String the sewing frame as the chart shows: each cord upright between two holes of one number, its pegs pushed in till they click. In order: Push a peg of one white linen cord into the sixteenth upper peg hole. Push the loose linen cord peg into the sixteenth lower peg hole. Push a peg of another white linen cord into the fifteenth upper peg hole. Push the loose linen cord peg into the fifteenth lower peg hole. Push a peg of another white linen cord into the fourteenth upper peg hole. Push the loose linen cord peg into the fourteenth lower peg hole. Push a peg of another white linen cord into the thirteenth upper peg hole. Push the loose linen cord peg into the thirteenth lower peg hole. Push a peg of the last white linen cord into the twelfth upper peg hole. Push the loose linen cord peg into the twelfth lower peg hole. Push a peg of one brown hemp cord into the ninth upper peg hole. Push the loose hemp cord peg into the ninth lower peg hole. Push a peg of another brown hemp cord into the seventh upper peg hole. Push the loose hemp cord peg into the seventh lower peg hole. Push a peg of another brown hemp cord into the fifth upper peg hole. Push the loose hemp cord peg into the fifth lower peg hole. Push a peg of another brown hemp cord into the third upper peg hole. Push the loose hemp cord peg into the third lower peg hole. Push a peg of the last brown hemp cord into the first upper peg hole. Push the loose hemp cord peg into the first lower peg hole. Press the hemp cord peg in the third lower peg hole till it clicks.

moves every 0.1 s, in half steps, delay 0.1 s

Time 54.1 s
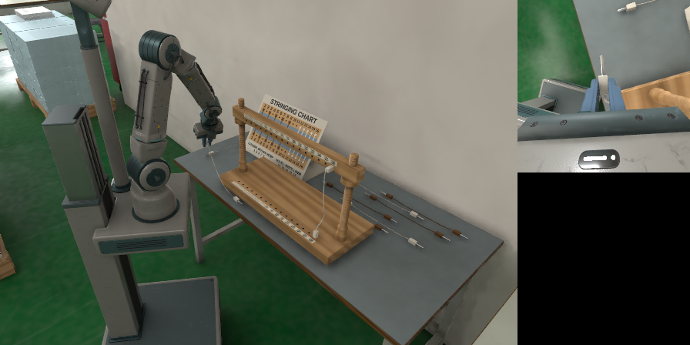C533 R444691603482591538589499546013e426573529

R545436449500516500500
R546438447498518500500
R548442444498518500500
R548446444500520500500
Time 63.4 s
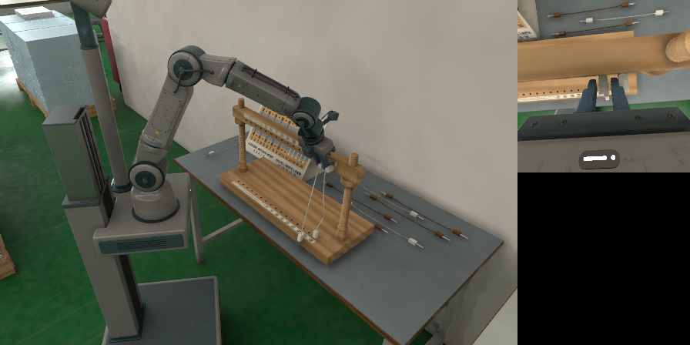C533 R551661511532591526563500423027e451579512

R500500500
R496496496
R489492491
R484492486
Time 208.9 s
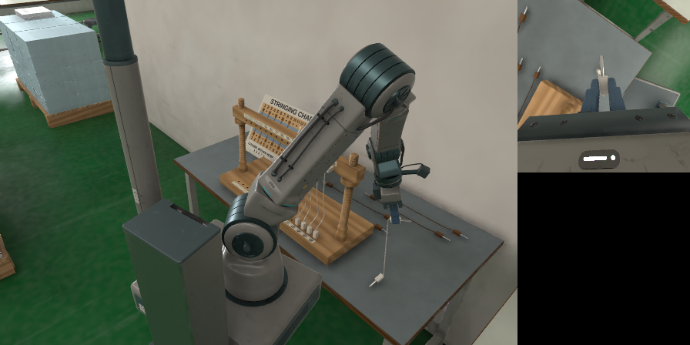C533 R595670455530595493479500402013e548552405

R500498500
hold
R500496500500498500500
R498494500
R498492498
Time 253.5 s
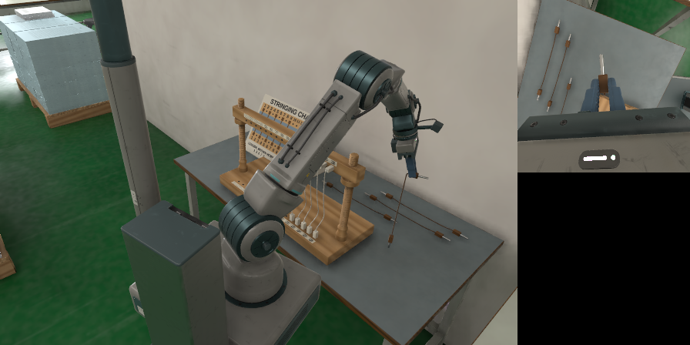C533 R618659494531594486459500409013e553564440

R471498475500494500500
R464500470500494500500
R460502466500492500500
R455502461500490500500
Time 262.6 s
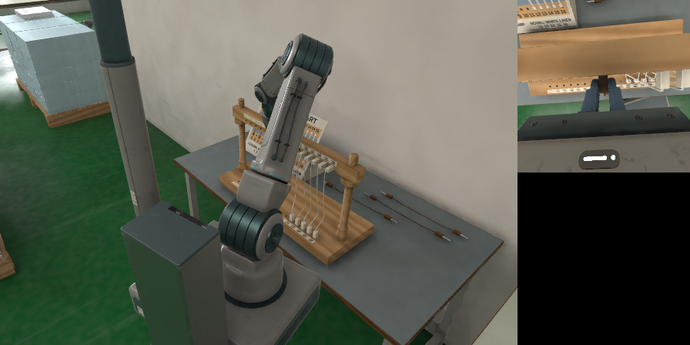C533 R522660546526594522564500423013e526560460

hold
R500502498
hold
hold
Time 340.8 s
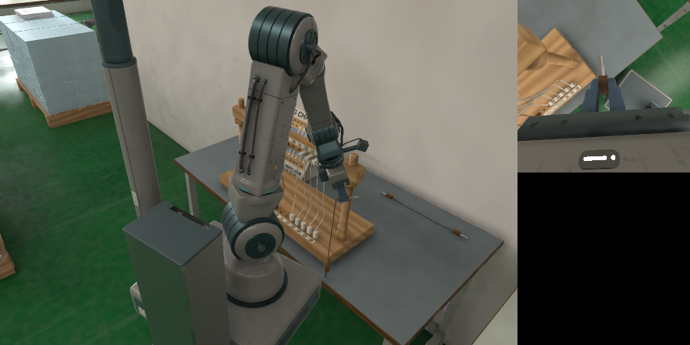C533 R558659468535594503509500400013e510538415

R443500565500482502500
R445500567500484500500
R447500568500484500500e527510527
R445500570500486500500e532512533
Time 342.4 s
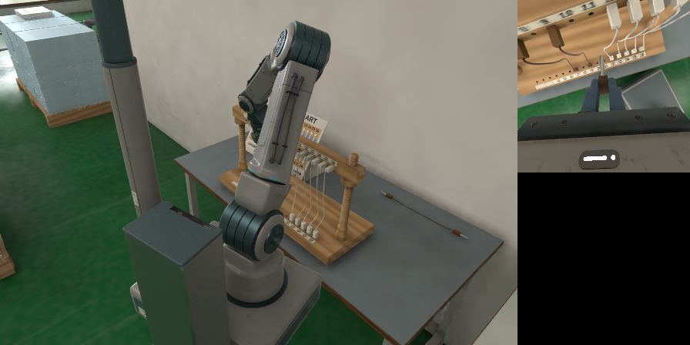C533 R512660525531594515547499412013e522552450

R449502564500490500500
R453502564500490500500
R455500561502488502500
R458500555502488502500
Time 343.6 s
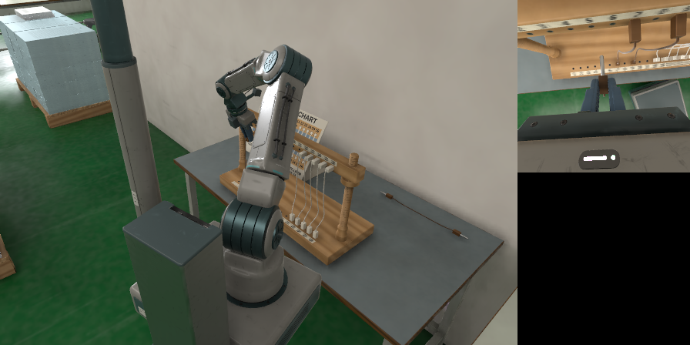C533 R491661558527594521563500422013e516571475

R508500517500498500500
R510500513
R509500509
R509500505
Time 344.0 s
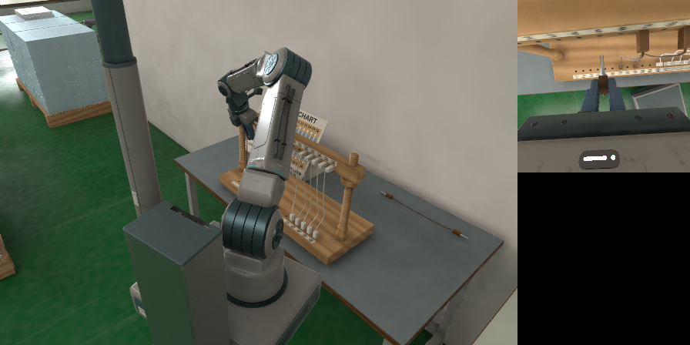C533 R493661561526594522564500423013e517572476

R507500505
hold
R502498502
hold
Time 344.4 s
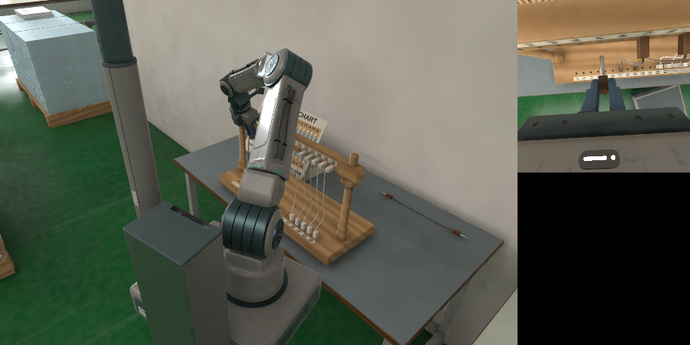C533 R494661562527594522564500423013e517573477

hold
hold
hold
hold
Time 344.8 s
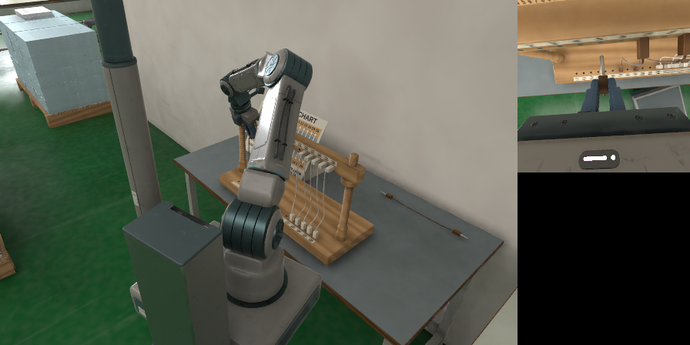C533 R494661562527594522564500423013e517573477

R502500498
hold
hold
hold
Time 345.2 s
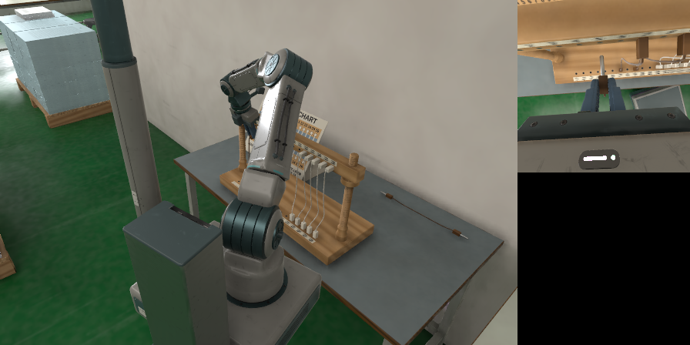C533 R494661562527594522564500423013e517573477

hold
hold
hold
hold
hold
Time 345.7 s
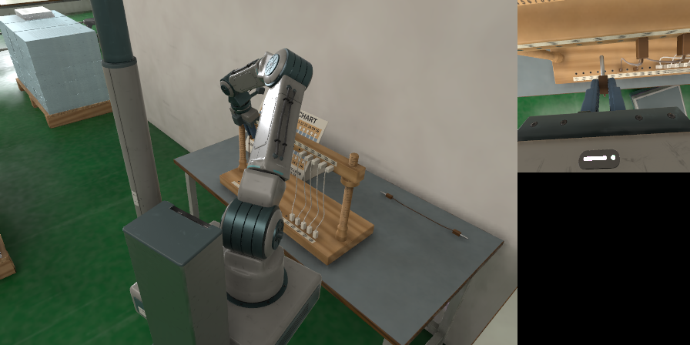C533 R494661562527594522564500423013e517573477

R502498502
R505498506
R507498507
R507498507
R507498505502500500500
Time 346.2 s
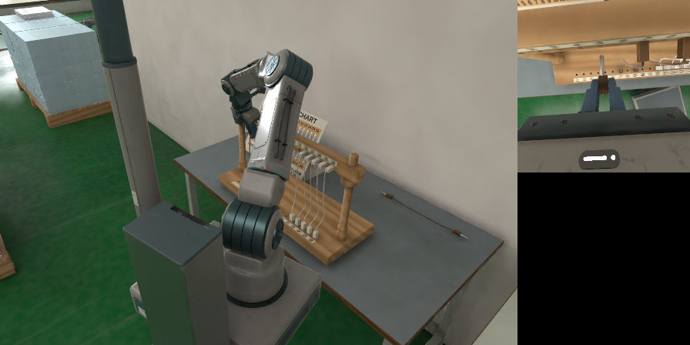C533 R495660563527594522564500423013e517574477

R507500505
R507500505
R507500505
R506500503
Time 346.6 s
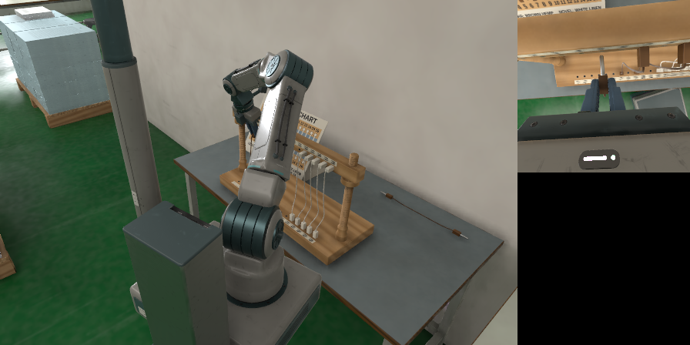C533 R496660564527594522564500423013e518574477

R506498503
R507498505
R505500506
R507500505
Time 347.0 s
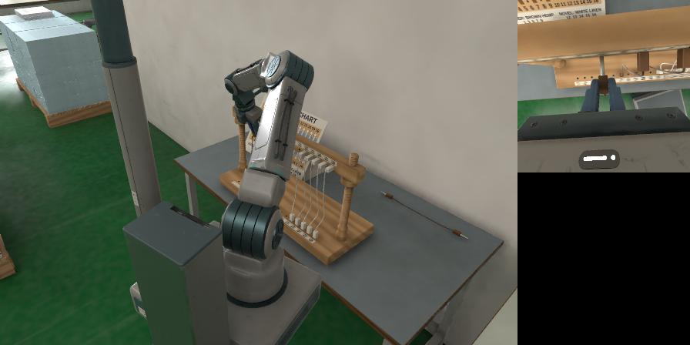C533 R498660565527594522564500423013e518575478

R507500505
R509500507
R509500507
R509500507
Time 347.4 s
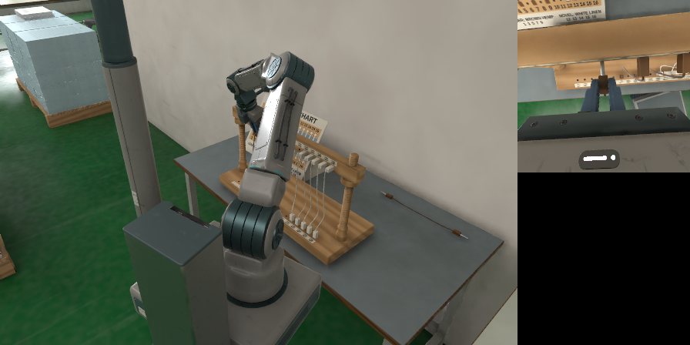C533 R499660566527594522564500423013e519575478

R509500507
R511500509
R511500509
R509498507
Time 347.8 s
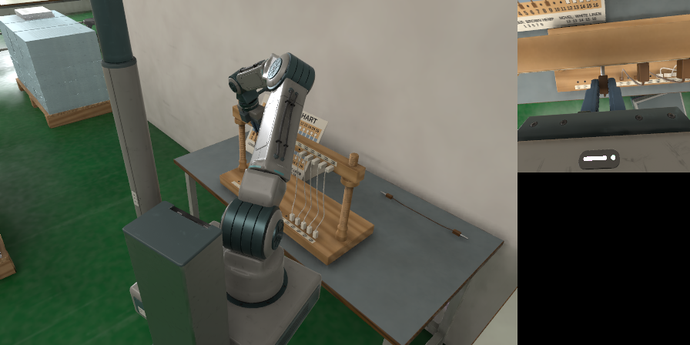C533 R501660568527594522564500423013e519576479

R509498509
R511498511
R513500511
R515500510
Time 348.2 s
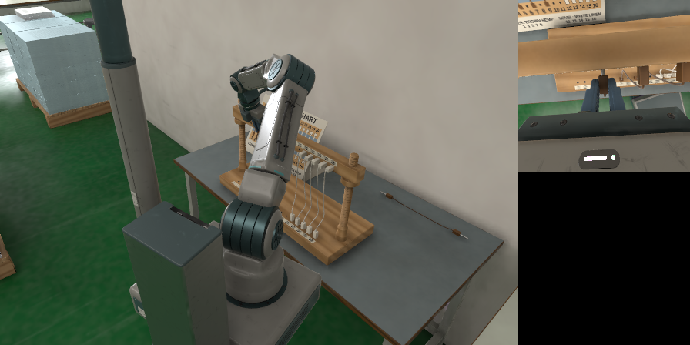C533 R502660568526594521564500423013e519577479

R513500511
R511500509
hold
R502498502
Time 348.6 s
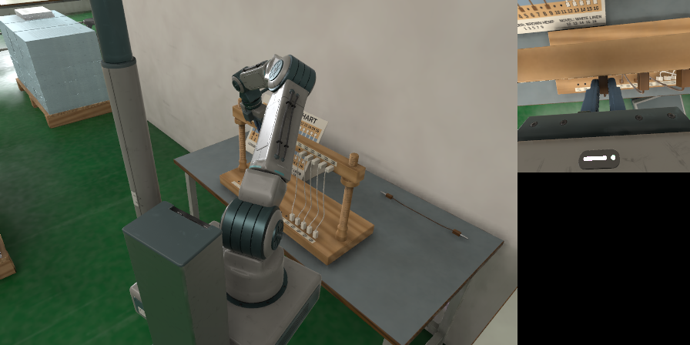C533 R503660569526594522564500423013e520578479

R500498500
R498498498e504502500
R498498496
R498498498
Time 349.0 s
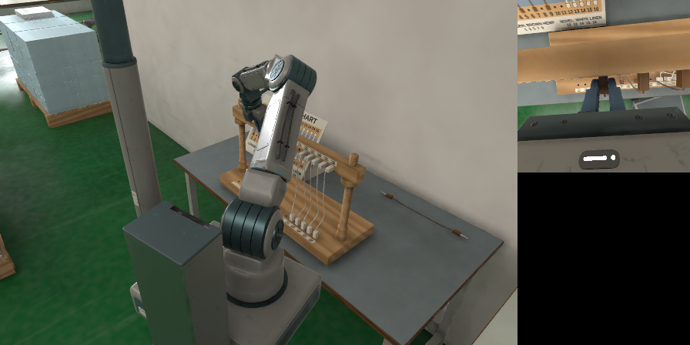C533 R503660569526594522564500423013e521578479

R500498500
hold
R502498500
hold
hold
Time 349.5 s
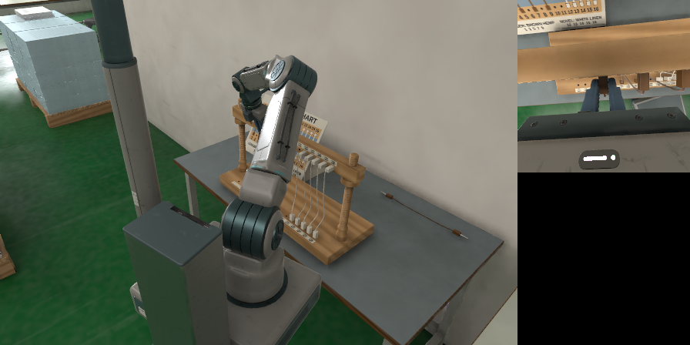C533 R503660569526594522564500423013e521578479

R500498500500500500515
R498498500500500500507
R496496498
R493496495
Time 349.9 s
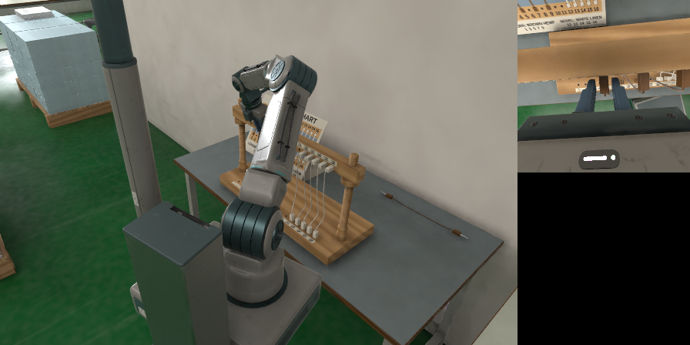C533 R503660569526594522564500423020e520578479

R489492491
R484490486
R475494479502500498500
R469502473504500498500
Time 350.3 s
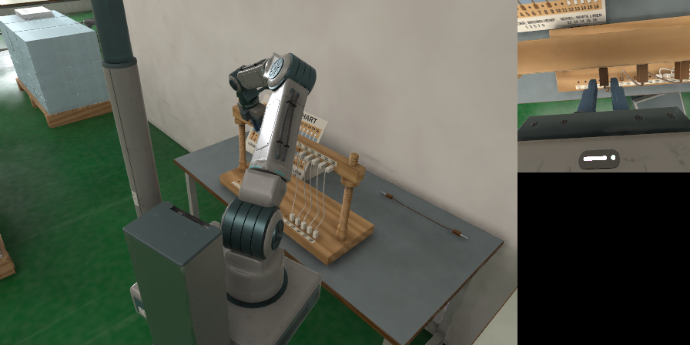C533 R500659567527594522564500423020e520576478

R462514468504500496500
R460526466505500493500
R462542468507500491500
R469552473507500491500
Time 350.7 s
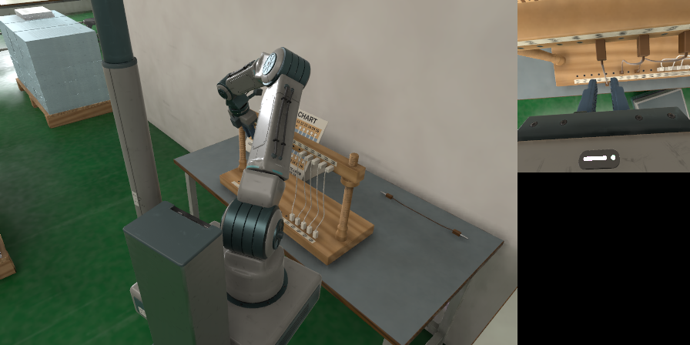C533 R492662561530592526564501423020e516572476

R478560480507500491500
R484566486507500491500
R487570487509500489500e475526525
R487572489509500489500
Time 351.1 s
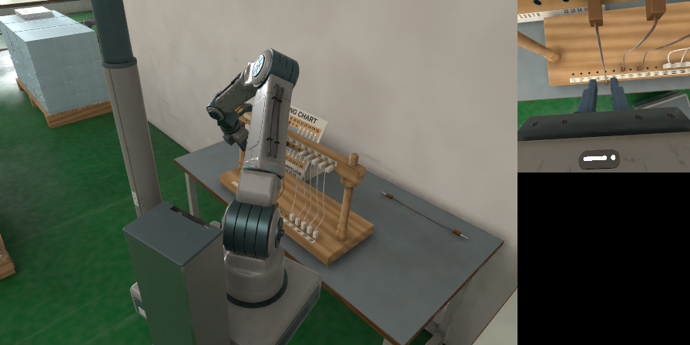C533 R488677556537587532564500423020e508575480

R491572491509500489500
R493570493511500487500
R493570493512500485500
R491572495512500485500
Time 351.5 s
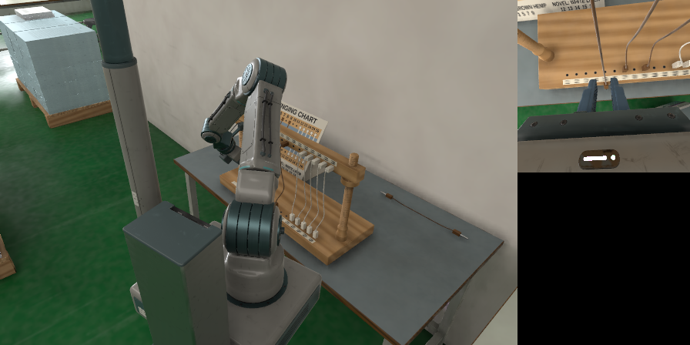C533 R486693555545581538564500423020e500582486

R491570495512500485500
R493568493512500485500e459556529
R493566493514500482500e459562527
R496564496516500482500
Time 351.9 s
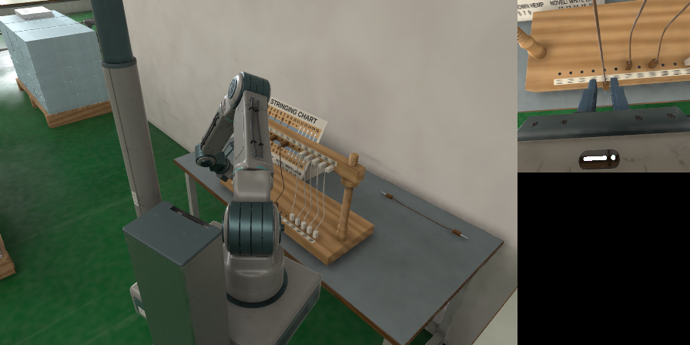C533 R484707553554571545564500423020e491594492

R494560497516500480500
R496556496516500480500
R494552497516500480500
R496544496514498484500
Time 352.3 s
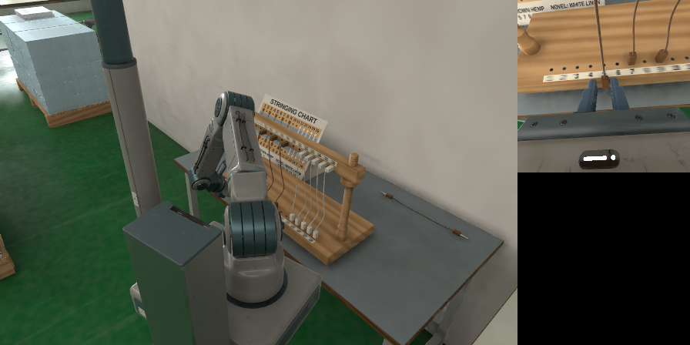C533 R483719553563557552564500423020e480609496

R496532496509498489500
R502518498505500493500
R502508500504500496500
hold
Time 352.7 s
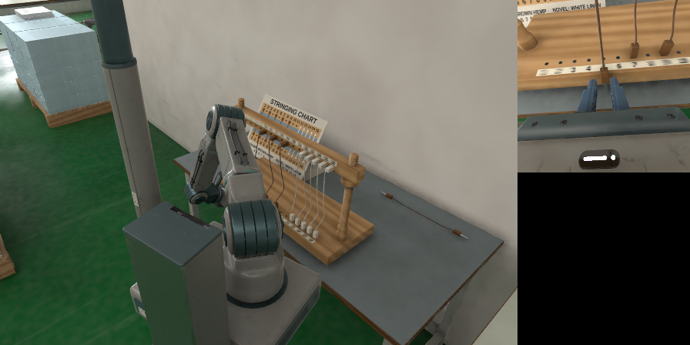C533 R483724553566550555564500423020e476616496

hold
hold
R502502500500500500504
R504504504
R509506507
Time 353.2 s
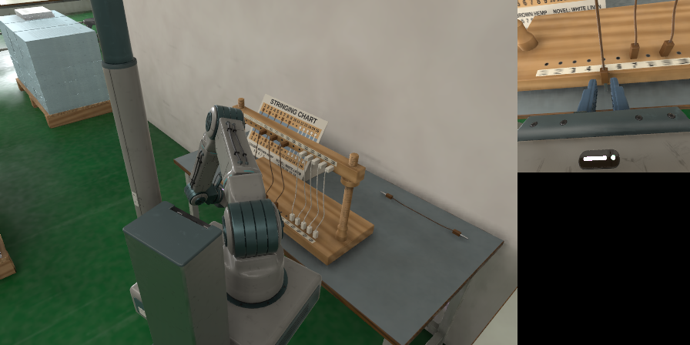C533 R483724553566550556564500423024e475616496

R513508511
R517510512
R519512512500502500500
R519510512
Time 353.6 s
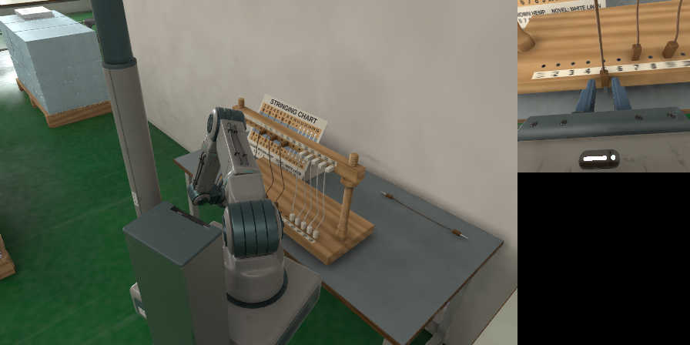C533 R486726555567550556564500423024e477618497

R517510510
R513506509
R507504505
hold
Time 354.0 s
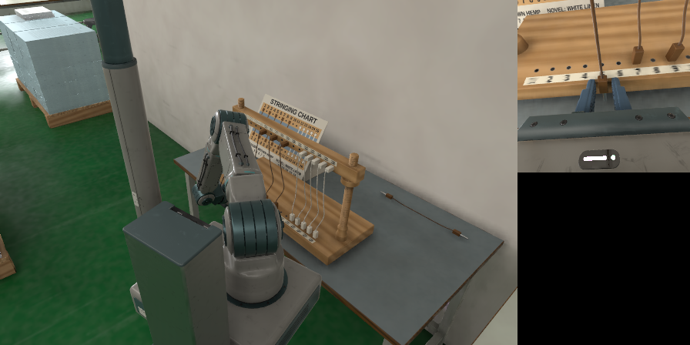C533 R489728557567550555563500423024e478620497

hold
hold
R500498500500500500476
hold
R500498502
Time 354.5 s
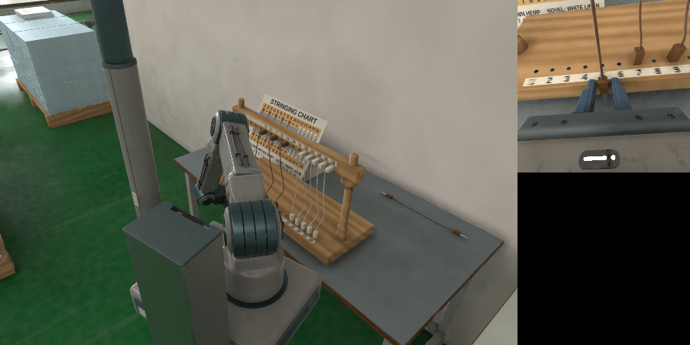C533 R489728557567550555564500423013e478620497

hold
hold
hold
R500498500
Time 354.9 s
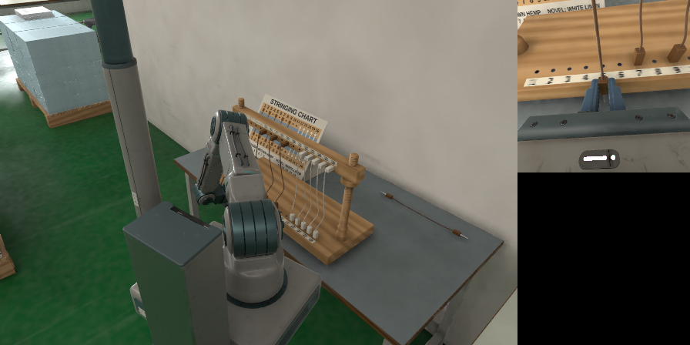C533 R489728558567550555564500423013e478620497

R500492500502500498500e504500502
R500484500504500496500
R500474498505500491500
R500464498509500489500
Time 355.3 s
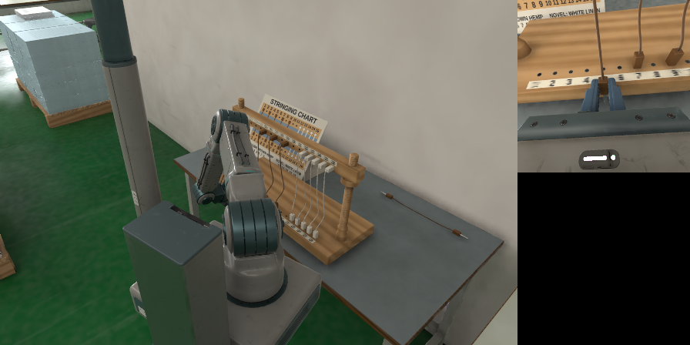C533 R489725558568547556564500423013e478619497

R500458500511500489500
R504460504509500489500
R507468505507500489500
R513474511505500493500
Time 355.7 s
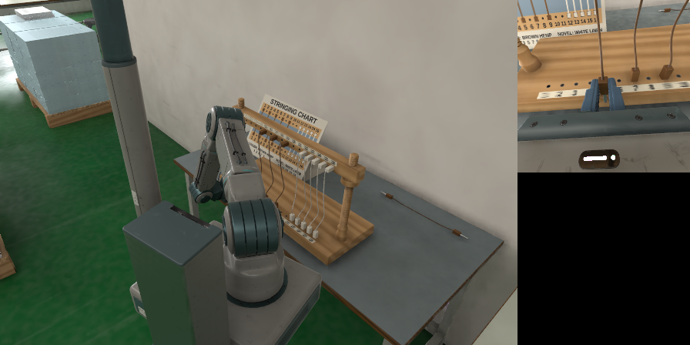C533 R490717558572537559564500423013e475616496

R518484514504500496500
R524490517
R522496518
R522498518
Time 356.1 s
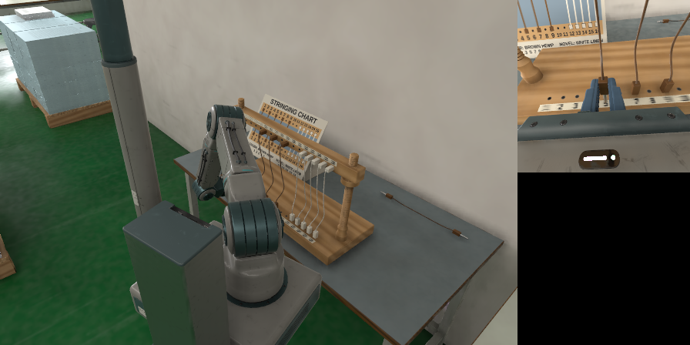C533 R494714562572535559564499423013e477615496

R520498516
R515496512
R509498509
R505498506
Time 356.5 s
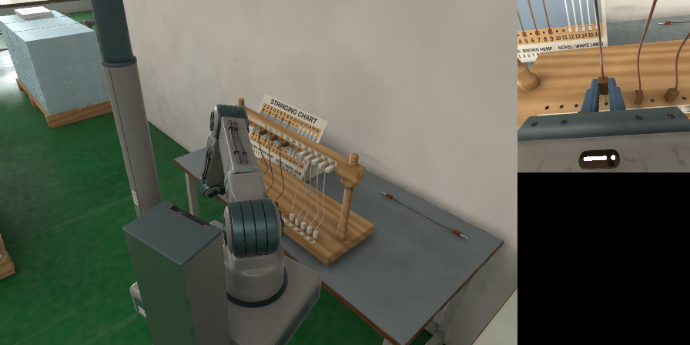C533 R497714564572535559564500423013e478615497

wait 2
R500500498
hold
R500502498
R502506498502500498500
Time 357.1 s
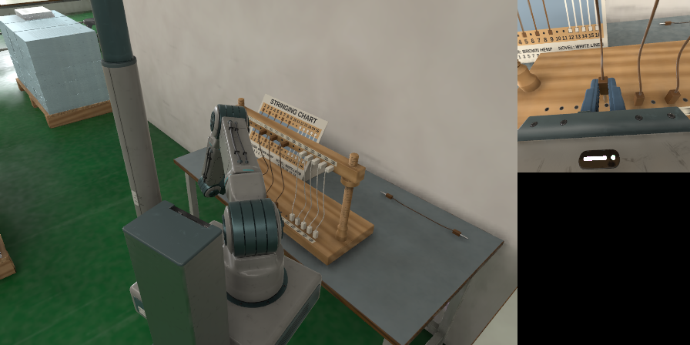C533 R497714565572535560564500423013e478615497

R502510500
R502512500
R500510500
R500510500e506512503
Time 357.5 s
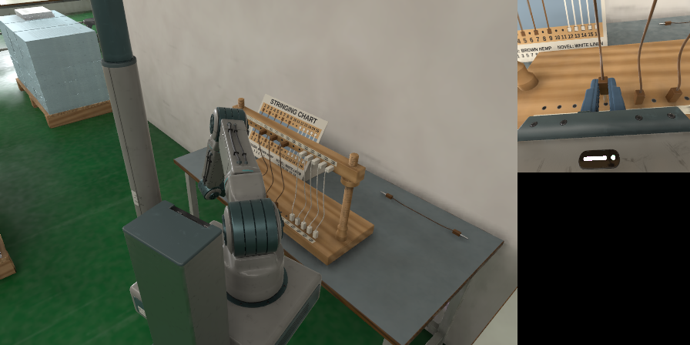C533 R498716565573534560564499423013e478617497

R500508500
R502508500
R500506500
R500506500
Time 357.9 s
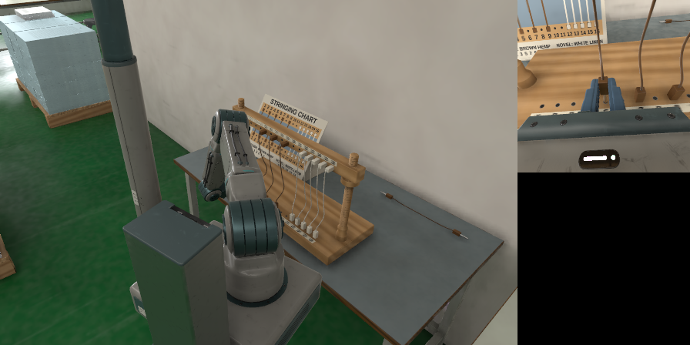C533 R498718565573534560564499423013e479619498

R500508500
R500508500
R500510498
R500510498
